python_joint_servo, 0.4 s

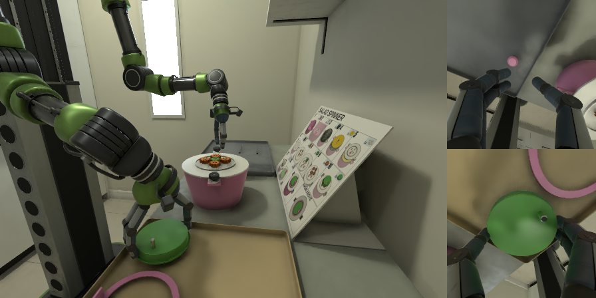R joints 14 4 73 40 -64 101, 508 -260 35, 0 0 -100, -64 -77 0, 101, tips 0 -59 145, 12 60 147, -12 59 146. L joints 1 5 88 34 -78 112, 523 173 125, -2 5 -100, 43 -90 -6, 35, tips 0 26 146, 12 -25 147, -12 -25 147. Torso joints 800. Base. Camera 727 -580 336, -24 93 -29, 97 25 -1
right.servo_j([0.240, 0.076, 1.273, 0.704, -1.111, 1.771])
right.gripper.move(0.101)
right.move_thumb(0.000, -0.059, 0.145)
right.move_index(0.012, 0.060, 0.147)
right.move_middle(-0.012, 0.059, 0.146)
left.servo_j([0.009, 0.093, 1.534, 0.587, -1.362, 1.953])
left.gripper.move(0.035)
left.move_thumb(0.000, 0.026, 0.146)
left.move_index(0.012, -0.025, 0.147)
left.move_middle(-0.012, -0.025, 0.147)
torso.move(0.800)
base.move(0.000, 0.000, 0.000)

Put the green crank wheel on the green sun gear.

right.servo_j([0.180, 0.029, 1.595, 0.629, -1.299, 1.987])
right.gripper.move(0.086)
right.move_thumb(0.000, -0.050, 0.146)
right.move_index(0.012, 0.051, 0.148)
right.move_middle(-0.012, 0.050, 0.147)
left.servo_j([0.063, 0.108, 1.342, 0.606, -1.251, 1.811])
left.gripper.move(0.034)
